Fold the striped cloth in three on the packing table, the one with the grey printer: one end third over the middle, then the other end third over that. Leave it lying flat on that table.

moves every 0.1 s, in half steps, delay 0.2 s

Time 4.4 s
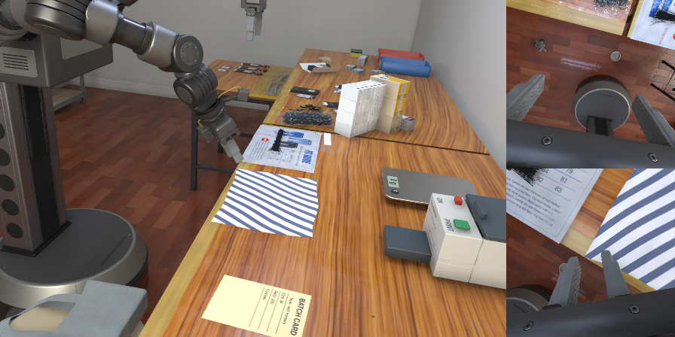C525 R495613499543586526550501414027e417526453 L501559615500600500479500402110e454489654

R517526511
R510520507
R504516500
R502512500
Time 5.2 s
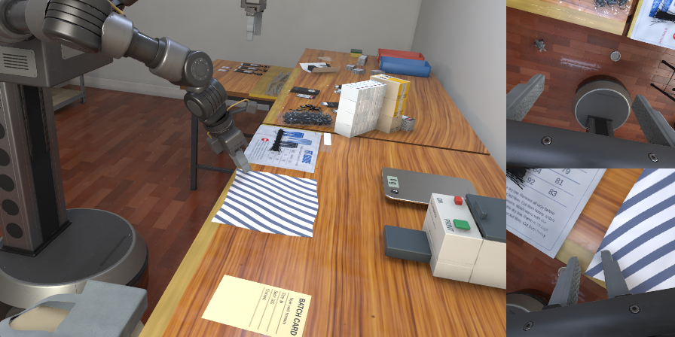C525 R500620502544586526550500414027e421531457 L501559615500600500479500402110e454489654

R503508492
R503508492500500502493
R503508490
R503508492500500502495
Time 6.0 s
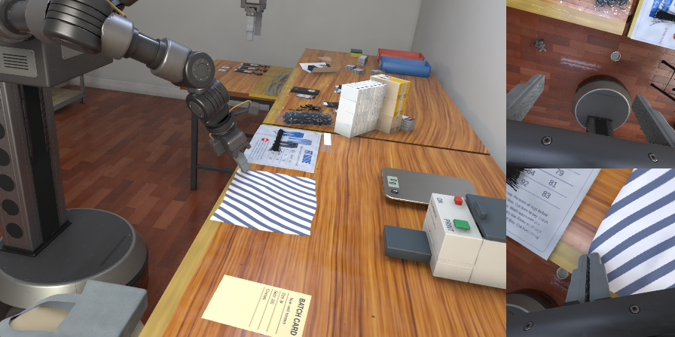C525 R501620500543586526550501414002e421531457 L501559615500600500479500402110e454489654

R500498494500500500500
R501488492e498486500 L500500500
R503482490
R505480488
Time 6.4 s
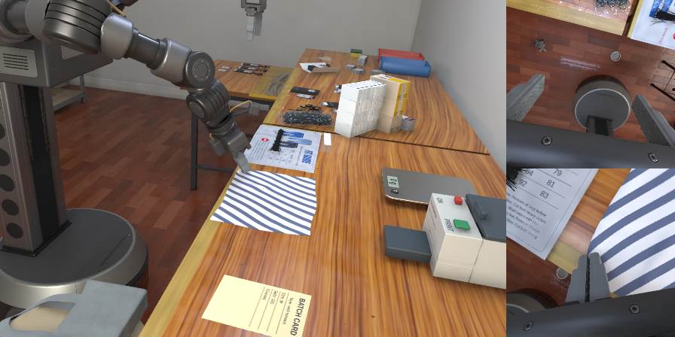C525 R501619499543586526550501414002e420531456 L502559615500600500479500402110e454489654

R509482483
R512484477
R509492483
hold
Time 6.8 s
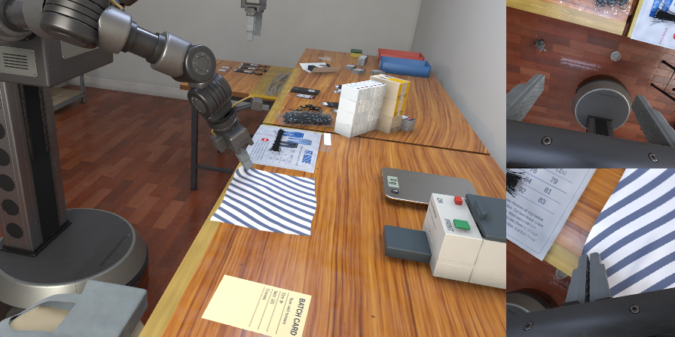C525 R503615495543586526551501414002e420528456 L501559615500600500479500402110e454489655

hold
hold
hold
R507498480500508500500
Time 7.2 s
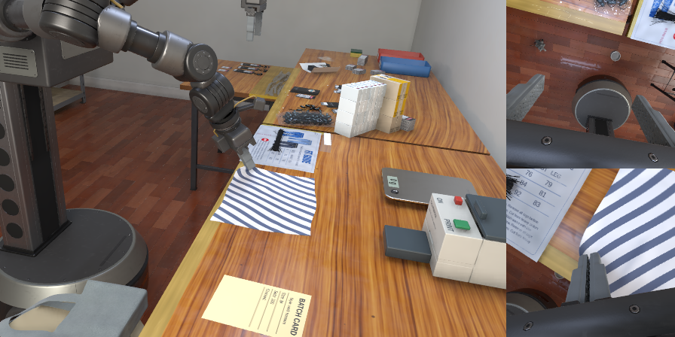C525 R503615494543586526550501414002e420528456 L501559615500600500479500402110e454489655

R517496457500518500500
R522496437500528500500
R523496429500534500500
R517498425500538500500
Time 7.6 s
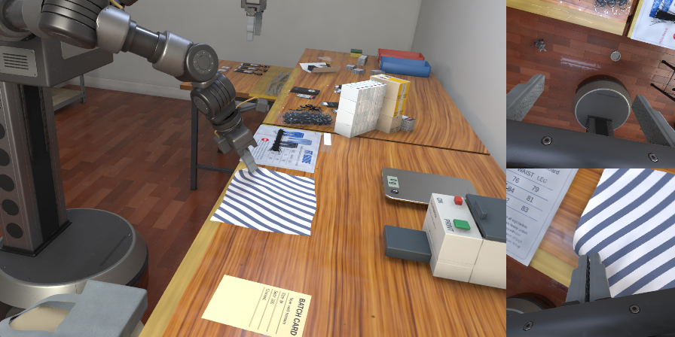C525 R506614487546586521541501409002e419529456 L501559615500600500479500402110e454489655

R509496426500540500500e491498491
R493498435498540500500e487496487
R478498442498538500500e479494481
R461500455498538500500e472494474
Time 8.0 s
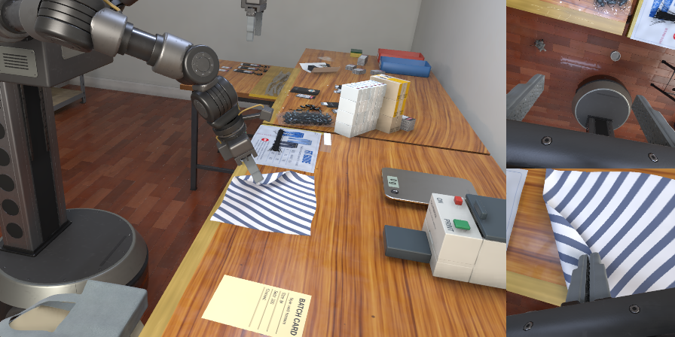C525 R507614472550587507512501401002e418529454 L502559615500600500479500402110e454489655

R454502465500538500500e472496474
R454506477500538500500e477496480
R459512485500536500500e487498489
R474510494500524500500
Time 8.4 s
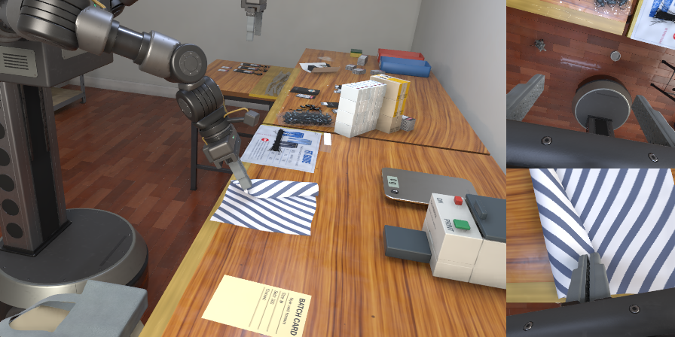C525 R500615465550586495489501401002e412529449 L501559615500600500479500402110e454489655

hold
hold
hold
hold
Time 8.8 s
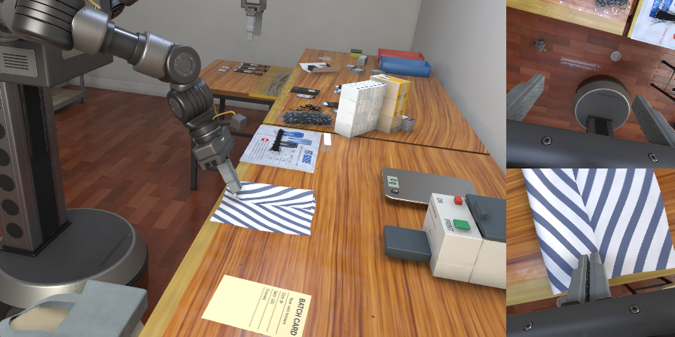C525 R497616465549586490479501402002e412529448 L501559615500600500479500402110e454489655

R498504506500514500500
R497508510500526500514
R497508508500522500510e517510513
R498506502e508510505
Re500508498
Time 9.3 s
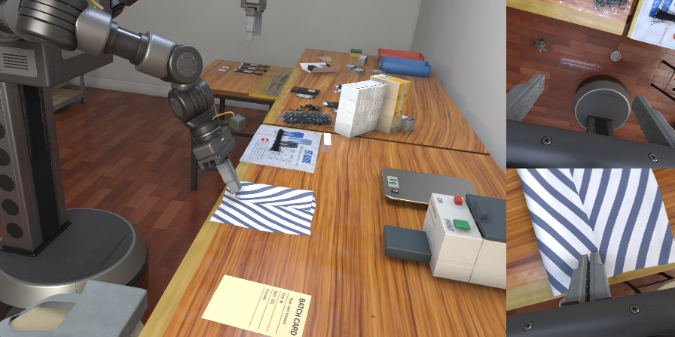C525 R496617466548586485468501405002e414530450 L501559615500600500479500402110e454489655

R498500498500500500510
R500496496
R499492492500502500511
R497482488500508502500
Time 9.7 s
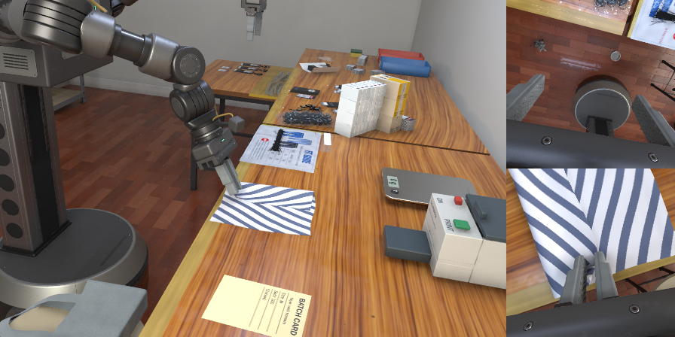C525 R496617465548587484466501406022e414531450 L501559615500600500479500402110e454489655

R493476481500516502500
R486470471500526502500
R479472458500532502504
R472476442500536502500
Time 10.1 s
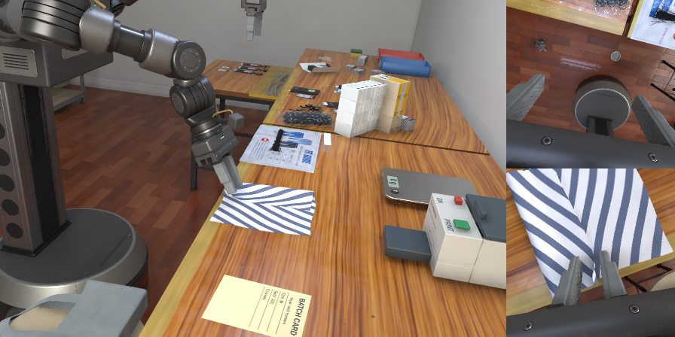C525 R495613462545587479457501410023e414528450 L501559615500600500479500402110e454489655

R467484433500538500500
R466494435500538500500
R470502444498536500500
R479508458498530500500
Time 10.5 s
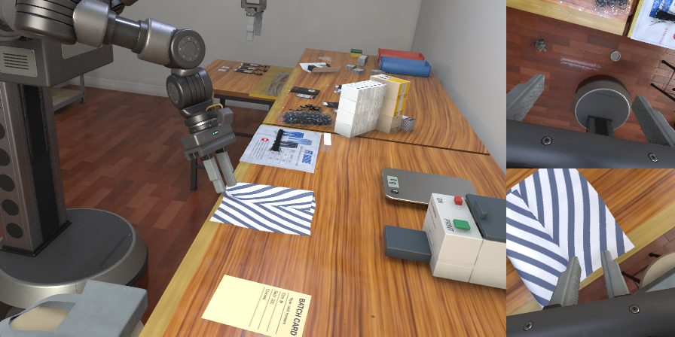C525 R489610451539587470438501421027e411527448 L501559615500600500479500402110e454489655

R486510469498522498500
R493506483498512498500
hold
hold
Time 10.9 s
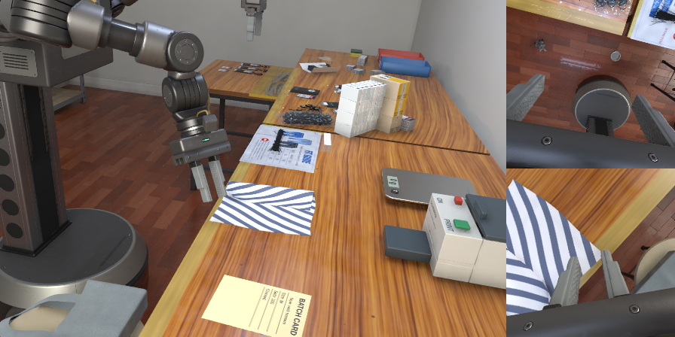C525 R486611443533587463424501435027e411529447 L502559615500600500479500402110e454489655

hold
hold
R500512494
R503526490e498530494
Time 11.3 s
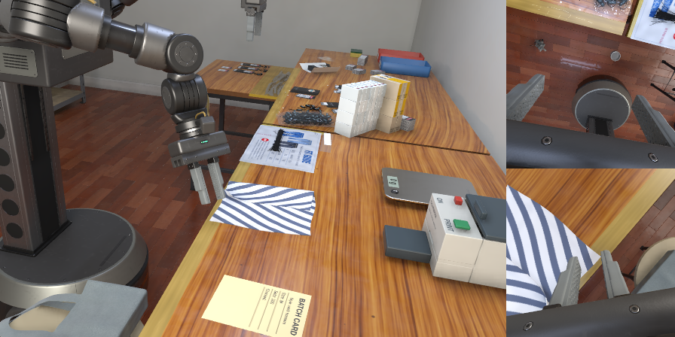C525 R485611443533586462424501435027e411529447 L501559615500600500479500402110e454489655

R503534486500498500500e497536492
R505532484
R505522488500498500500
R503518492500498500500
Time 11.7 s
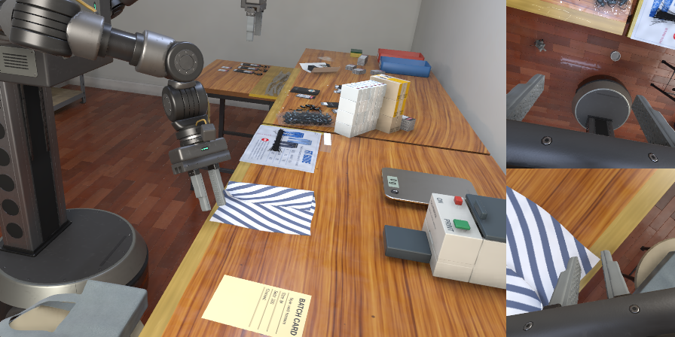C525 R486616441533586462424501434027e410534446 L502559615500600500479500402110e454489655

R502514498
R500514498
hold
R500508500500500500493
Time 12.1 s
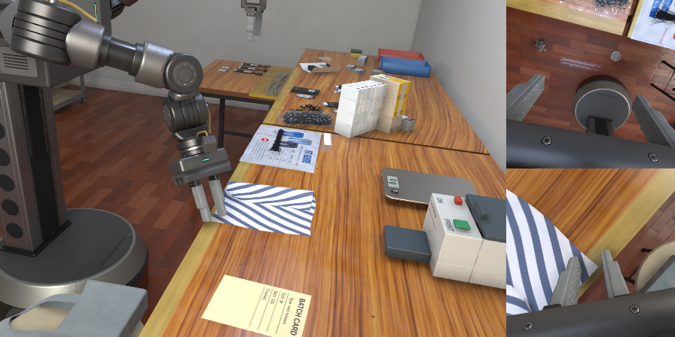C525 R487620439534586463425501434027e411536446 L501559615500600500479500402110e454489655

R502508502
R504508504500500502490
R506508504
R506510504500500502493
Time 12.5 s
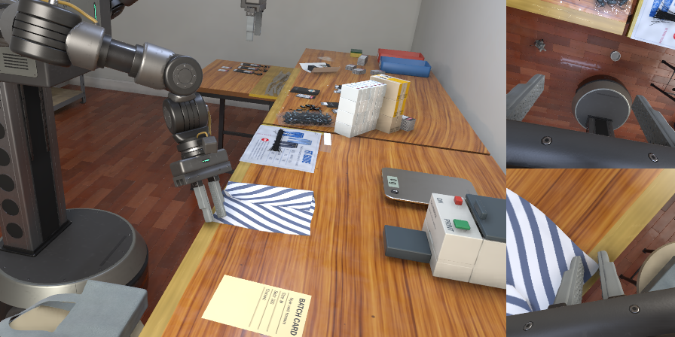C525 R487620440534586462425501434013e411536446 L501559615500600500479500402110e454489655

R506510504502500502494
R504508504502500502495
R506508504
R506508504
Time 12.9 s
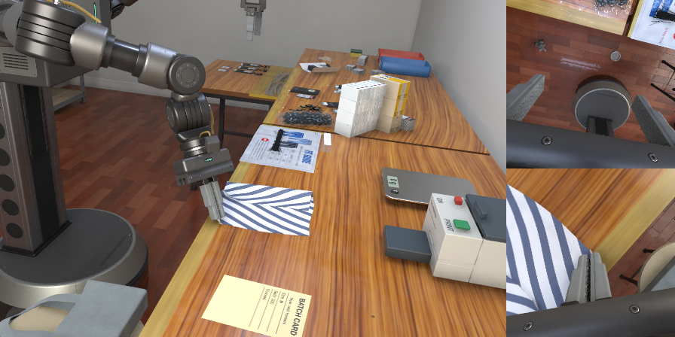C525 R488620440534586463425501434004e412536448 L501559615500600500479500402110e454489655

R504508504
R502506502
R502500502
R504492504
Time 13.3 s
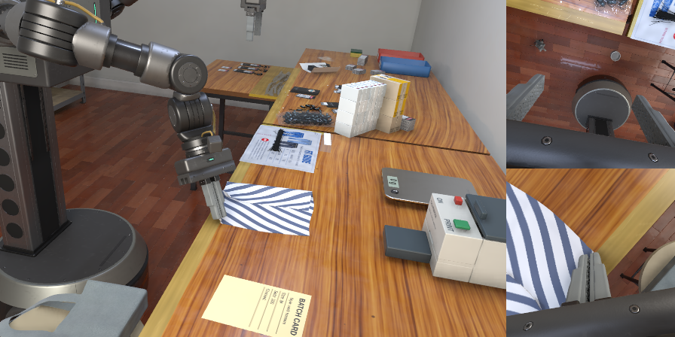C525 R489620441534586463425501434002e413536448 L501559615500600500479500402110e454489655

R508484507
R511478511
R515480517
R519484521
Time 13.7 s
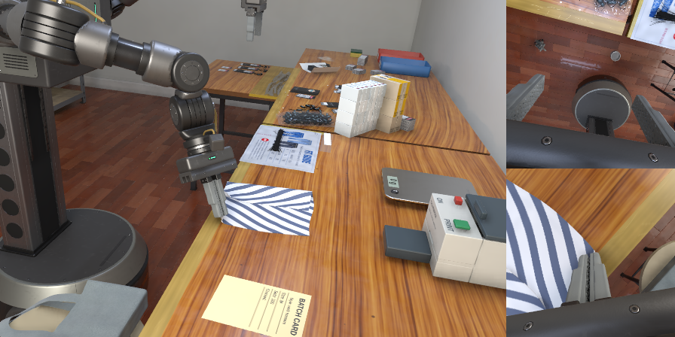C525 R490618442533587463425501434002e414535449 L502559615500600500479500402110e454489655

R515490515
hold
hold
hold
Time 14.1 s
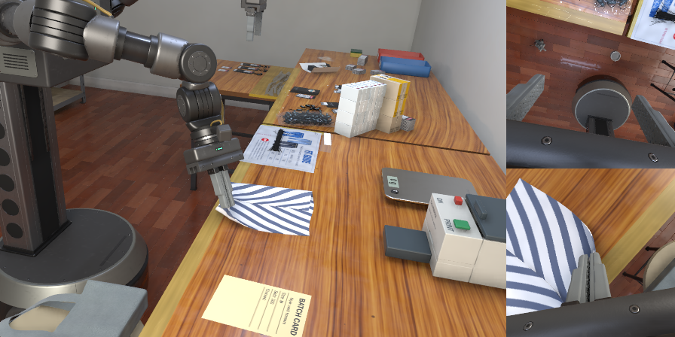C525 R493615445533587463425501434002e416534452 L502559615500600500479500402110e454489655

R517494517500490500500
R536488537500480500500
R546490555498472500500e522488526
R546494563498466500500
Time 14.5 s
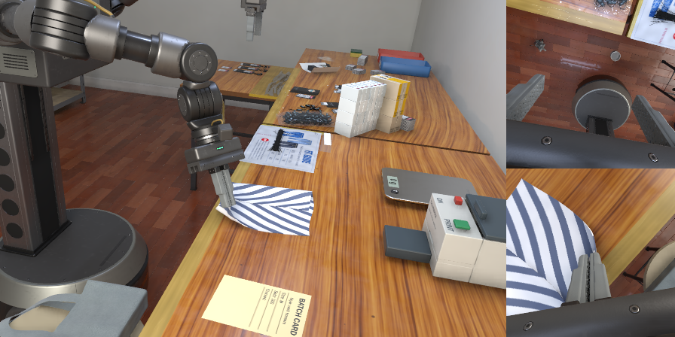C525 R495614447535587465428501431002e418534453 L501559615500600500479500402110e454489655

R539498569500462500500
R529498568502462500500
R513498565502462498500
R496498560500462498500
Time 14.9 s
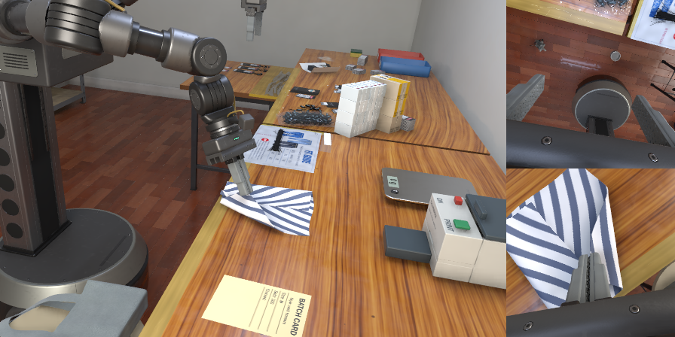C525 R503613460542587473446500416002e421533457 L502559615500600500479500402110e454489655

R476500552500462500500
R466504550500460500500e472492472
R463508538502462500500
R468512528502464500500
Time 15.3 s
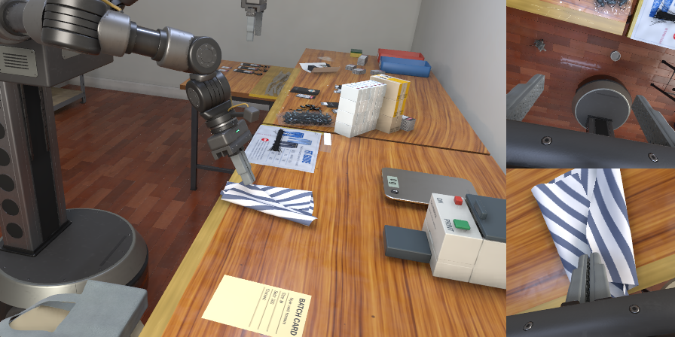C525 R502613471548586485469500405002e417532453 L501559615500600500479500402110e454489655

R479508515502476500500
hold
R500500502500498500500
hold
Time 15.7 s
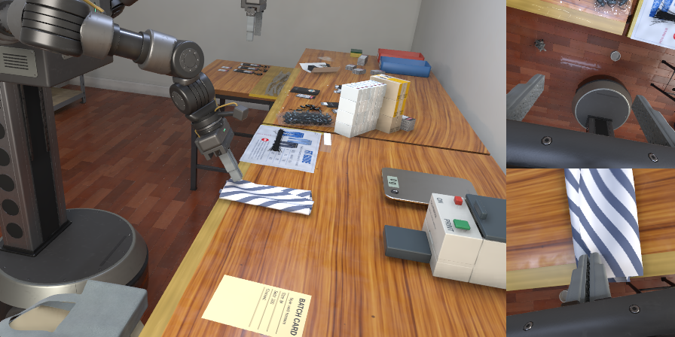C525 R496615476550586495490501401002e413532449 L501559615500600500479500402110e454489655

hold
R498500500
R492502501500492500500
R486504505500484500500
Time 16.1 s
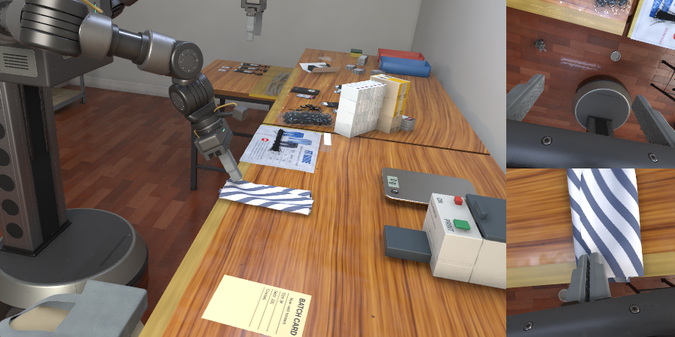C525 R496615476550586495490501401002e413532449 L502559615500600500479500402110e454489655

R484508505500480500500
R488508503500482500514
R494502504500490500510
R498494504500496500520
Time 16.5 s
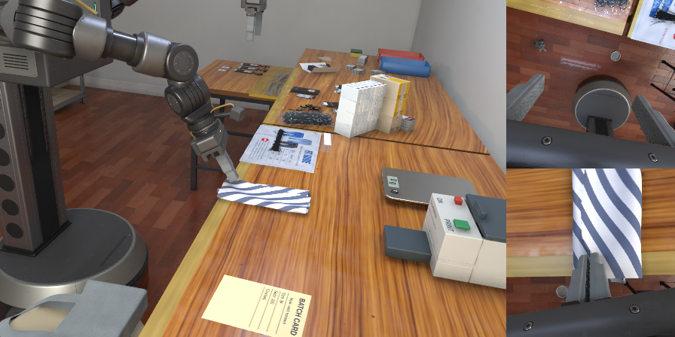C525 R494616477550586500500500400002e410533446 L501559615500600500479500402110e454489655

R500490506
R502488506500500500513
R499480508
R497466510500500500505e500474504
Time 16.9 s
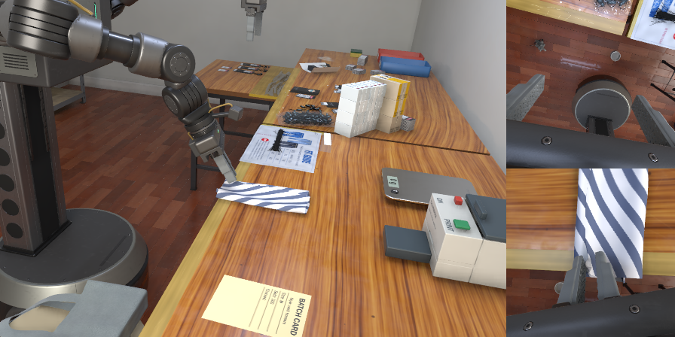C525 R493615478550586502503500400025e410533446 L501559615500600500479500402110e454489655

R491452519
R482444531500500500508
R469438544
R458438551
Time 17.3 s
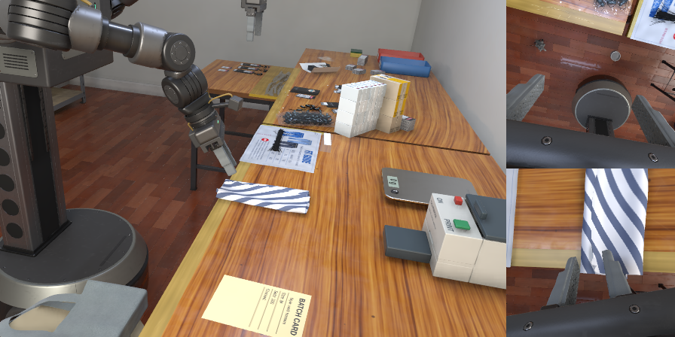C525 R492608481550586502503500400037e409527446 L502559615500600500479500402110e454489655

R450442555
R450452555e497456512
R459466547
R467474538500500502505
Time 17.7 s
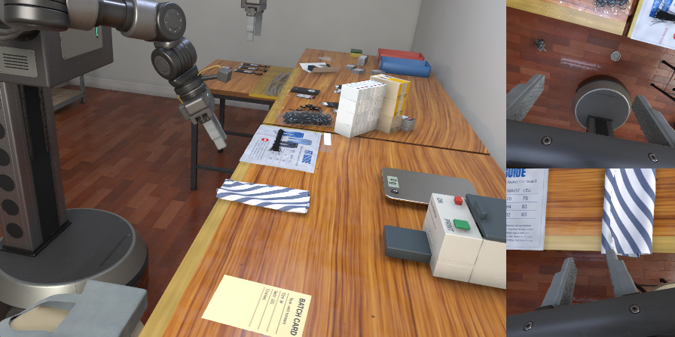C525 R484596491551586502503500400038e408519447 L501559615500600500479500402110e454489654

R481488521
hold
hold
R500500500500500500497
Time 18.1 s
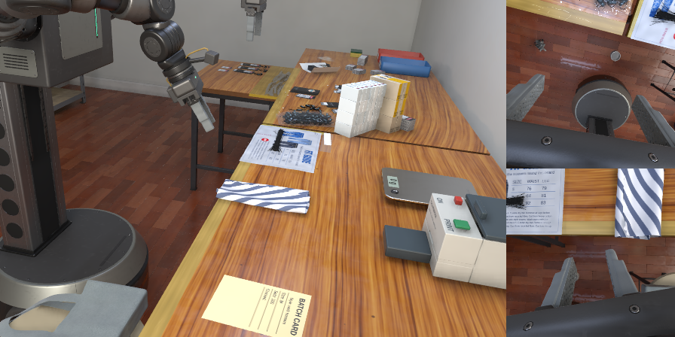C525 R478592497550586501503500400043e408515449 L501559615500600500479500402110e454489654

hold
hold
hold
hold
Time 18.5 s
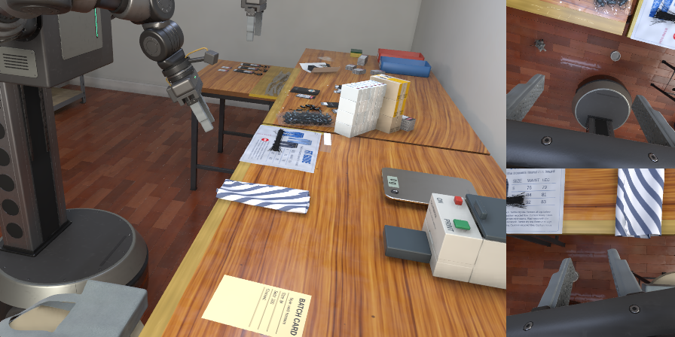C525 R478592497550586502503500400040e408515449 L501559615500600500479500402110e454489654

hold
R499512490502502506505
R497526480503504514514
R496540468504508522500
R495550460504510526524
R495560452502510528500
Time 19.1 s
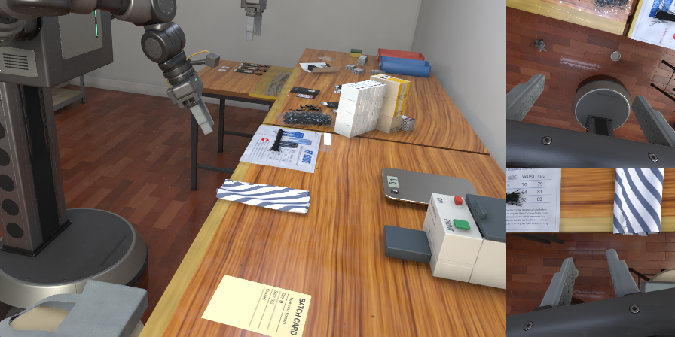C525 R478596494543590502500502400054e409517449 L501559615500600500479500402110e454489655

R496568448502510530509
R500572448502510530500e527526516
R503574450502510530500
R511564455500512528500
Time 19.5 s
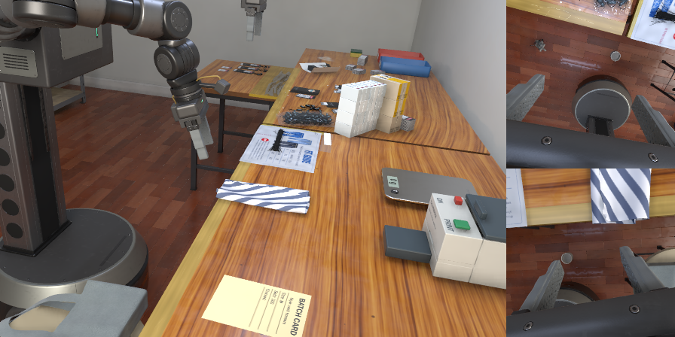C525 R477607485526597501493503400074e413523451 L501559615500600500479500402110e454489655

R513552463500512528500
R518532475500510524500
R521514485499506518500
R527502492499504510500
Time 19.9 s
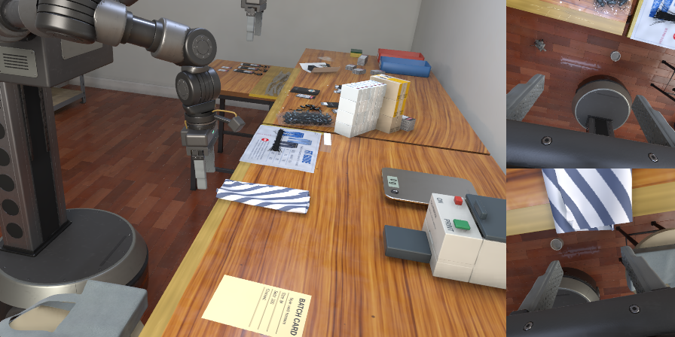C525 R479619476506600501485502401074e422529459 L502559615500600500479500402110e454489655

R530496494
R531498492
R527500492
R525500494
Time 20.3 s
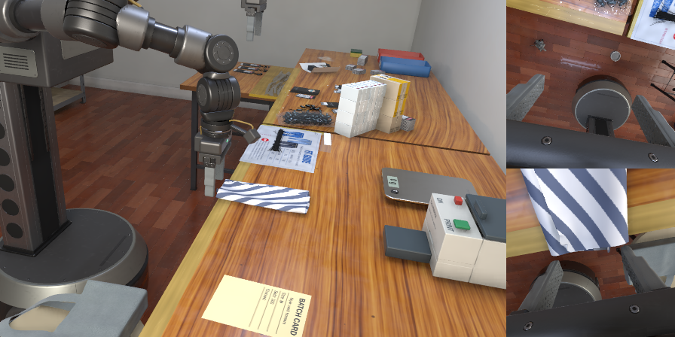C525 R485620475500600501483501402074e428530466 L501559615500600500479500402110e454489655

R522498496
R514498497
hold
hold
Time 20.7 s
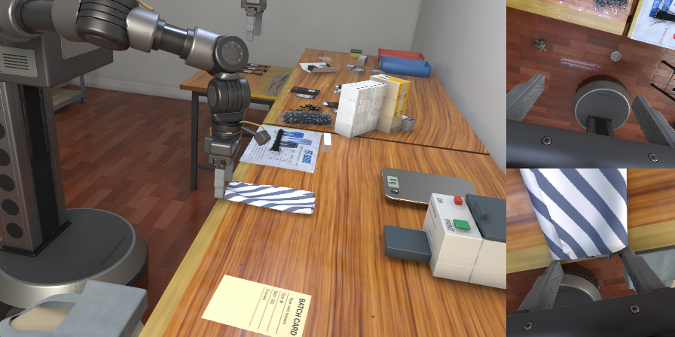C525 R490620473500600501483501402074e431532471 L502559615500600500479500402110e454489655

hold
R488498503
R474494506
R459484507
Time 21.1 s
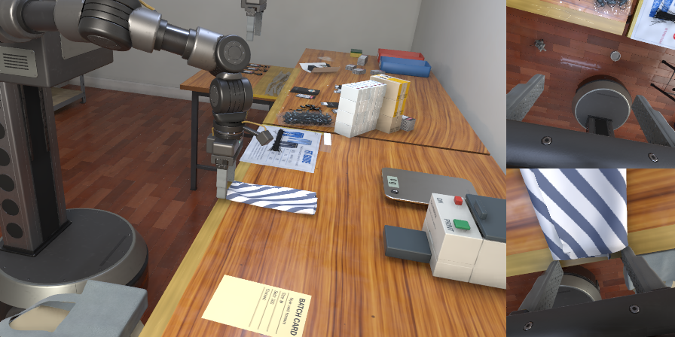C525 R490620473500600501483501402074e431531470 L501559615500600500479500402110e454489655

R449472508
R439456512e453456451
R433442515
R435434513
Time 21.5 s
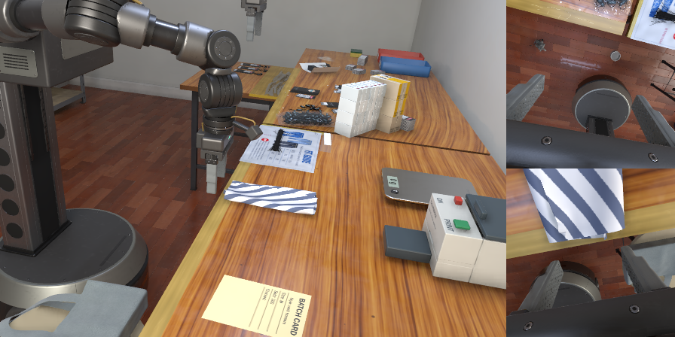C525 R482617475500600501483501402074e423526461 L501559615500600500479500402110e454489655

R445436510e458444475
R457444509e467448486
R469454508e476460492
R482474505
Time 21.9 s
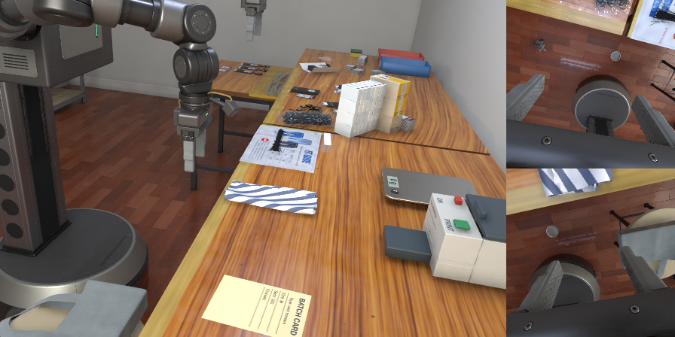C525 R470604477501600500483501401074e414515455 L501559615500600500479500402110e454489655

R492490501
R498500500
hold
hold
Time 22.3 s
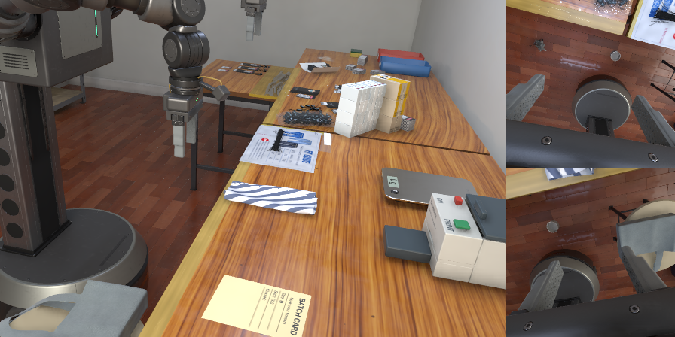C525 R466600478500600501483501402074e412513454 L501559615500600500479500402110e454489655

hold
hold
hold
hold
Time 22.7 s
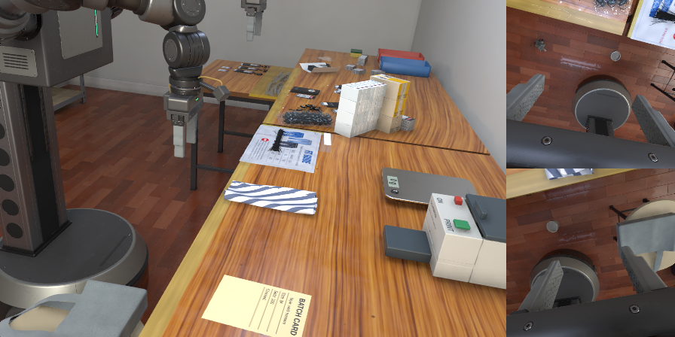C525 R466599478500600501483501402074e413513454 L501559615500600500479500402110e454489655

hold
hold
hold
hold
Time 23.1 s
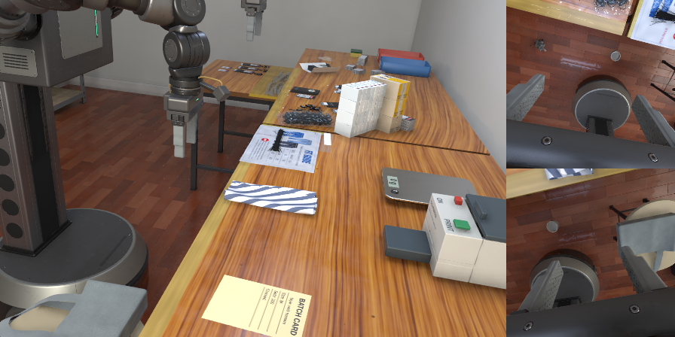C525 R466599478500600501483501402074e413513454 L501559615500600500479500402110e454489655

done
